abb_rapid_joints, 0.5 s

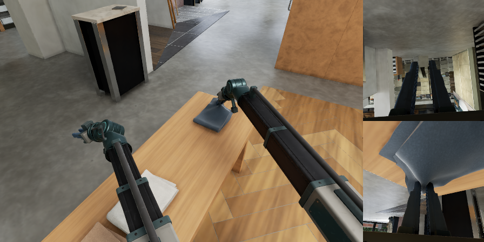R joints 1 173 186 0 -50 0, 961 -188 517, 64 -1 -77, 2 100 0, 8. L joints 14 94 123 -47 -40 54, 800 470 595, 63 64 -44, -71 70 0, 18. Torso joints 212. Camera 98 204 1158, 76 -16 -63, -23 -97 -2
T_ROB_R: MoveAbsJ [1.2,172.8,185.5,0.4,-50.4,-0.2], vmax, fine, tool0;
T_ROB_R: g_MoveTo 8.3;
T_ROB_L: MoveAbsJ [13.9,93.7,123.0,-46.5,-39.8,54.3], vmax, fine, tool0;
T_ROB_L: g_MoveTo 18.0;
Set_torso [212.1];

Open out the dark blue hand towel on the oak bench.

T_ROB_R: MoveAbsJ [1.0,166.0,178.8,0.4,-47.5,0.0], vmax, fine, tool0;
T_ROB_R: g_MoveTo 6.8;
T_ROB_L: MoveAbsJ [13.9,93.6,123.0,-46.6,-39.8,54.4], vmax, fine, tool0;
Set_torso [211.1];
